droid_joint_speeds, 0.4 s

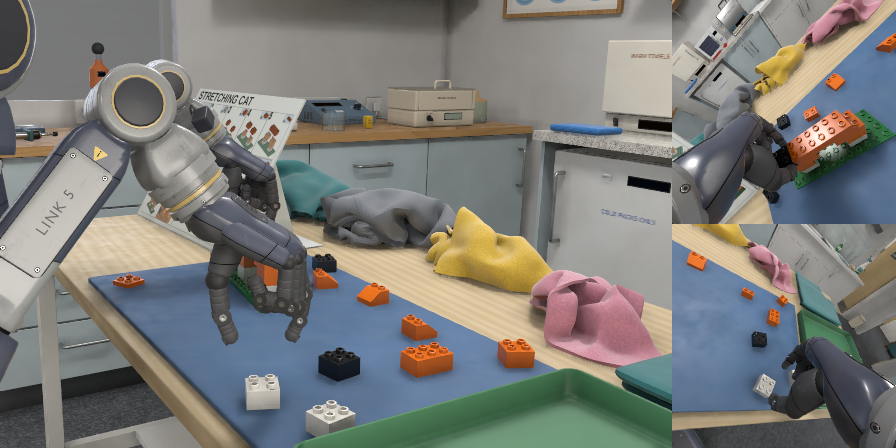R joints -35 -5 22 142 -18 -105 24, 332 -208 84, 0 0 -100, 93 -36 0, 27, tips 15 18 124, 15 76 125, 6 44 75, -10 40 66, -22 39 60. L joints 17 24 -22 112 9 -97 3, 491 176 90, 1 1 -100, -99 13 -1, 15, tips 15 -26 124, 16 -67 125, 7 -45 63, -10 -43 56, -22 -42 51. Torso joints 533. Base. Camera 44 -829 338, 50 84 -22, 86 -51 2

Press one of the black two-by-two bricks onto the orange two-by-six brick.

[0.00, 0.00, 0.00, 0.00, 0.00, 0.00, 0.00, 0.71, 0.000, 0.000, 0.000, 0.000, 0.000, 0.000, 0.000, 0.000, 0.000, 0.000, 0.000, 0.000, 0.000, 0.000, 0.000, 0.00, 0.00, 0.00, 0.00, 0.00, 0.00, 0.00, 0.84, -0.004, 0.032, 0.006, -0.003, -0.026, 0.006, 0.000, 0.000, 0.000, 0.000, 0.000, 0.000, 0.000, 0.000, 0.000, 0.000, 0.000, 0.000, 0.000]
